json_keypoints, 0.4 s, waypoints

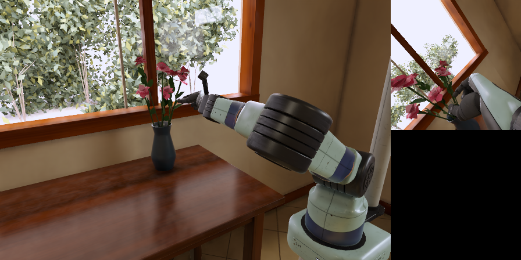R 213 -521 351, 41 -89 -20, -89 -44 13, 9, tips 15 30 125, 16 63 126, 6 44 74, -10 40 66, -22 39 59. Camera 659 325 550, -48 -82 -32, -86 51 -2
{"arm": {"points": [162.9, -414.3, 376.0, 225.2, -514.4, 349.5, 199.9, -527.1, 353.4], "thumb": [14.8, 29.9, 124.6], "index": [15.6, 62.9, 125.6], "middle": [6.2, 44.0, 74.4], "ring": [-10.1, 40.4, 65.6], "little": [-21.6, 38.9, 59.4]}}

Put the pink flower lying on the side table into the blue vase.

{"arm": {"points": [217.7, -435.0, 414.4, 270.1, -544.0, 416.8, 242.0, -553.2, 423.0], "thumb": [14.9, 28.8, 124.6], "index": [15.5, 64.2, 125.7], "middle": [6.1, 43.9, 74.4], "ring": [-10.1, 40.6, 65.3], "little": [-21.3, 38.9, 59.5]}}
